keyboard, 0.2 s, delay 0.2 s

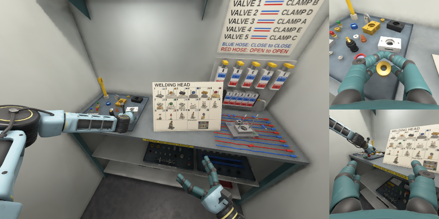R 113 460 204, -51 -7 86, 86 0 51, 112, tips 19 -66 131, 19 66 131, -19 66 131, -19 -66 131. L -239 493 559, -19 50 84, 97 0 22, 0, tips 19 5 130, 19 -5 130, -19 -23 131, -19 21 130. Base. Camera 1412, 0 62 78, 100 0 0

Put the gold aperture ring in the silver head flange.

-
